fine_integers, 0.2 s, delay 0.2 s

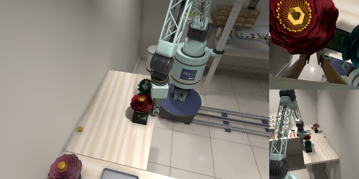R 675 -224 32, 0 0 -100, -98 -20 0, 24. Base. Camera 1278 -208 788, -69 -17 -70, -23 97 0
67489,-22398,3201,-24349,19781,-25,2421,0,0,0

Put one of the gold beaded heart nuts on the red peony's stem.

67488,-22404,3204,-24358,19784,-33,1813,-1,-4,0
